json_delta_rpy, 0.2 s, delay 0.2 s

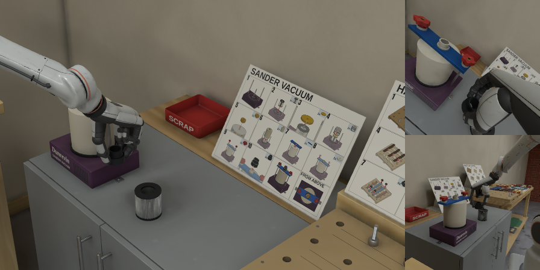R 416 -343 141, -1 2 -100, 100 -9 -1, 36, tips 21 37 176, 34 94 178, 8 94 177, -14 60 80, -31 60 72. Base. Camera -686 -1413 1114, 70 50 -51, 59 -81 1

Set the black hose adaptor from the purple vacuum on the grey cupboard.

{"arm": {"position": {"x": 0.1, "y": -0.4, "z": -33.8}, "grip": 0.16}}
